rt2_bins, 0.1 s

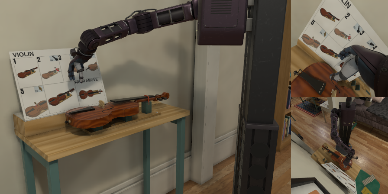R 638 2 1036, 4 -3 -100, 85 -52 5, 56, tips 13 5 104, 20 74 105, 5 74 106, -8 34 55, -18 33 50. Base. Camera 68 1067 1248, 23 -94 -24, -97 -24 -1

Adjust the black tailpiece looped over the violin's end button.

1 128 128 128 128 128 128 76 128 128 128 128 128 128 128 128 128 128 128 128 128 128 128 128 128 128
